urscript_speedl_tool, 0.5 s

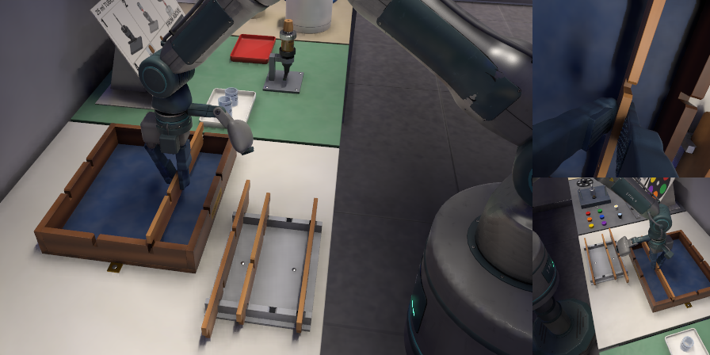R -170 685 842, 1 100 0, 99 0 -16, 7. Camera 1597, 0 63 78, 100 -1 0

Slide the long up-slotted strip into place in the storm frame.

speedl(in_tool([-0.002, 0.000, 0.043, 0.00, 0.00, 0.00]), a=5)
rq_move(252)
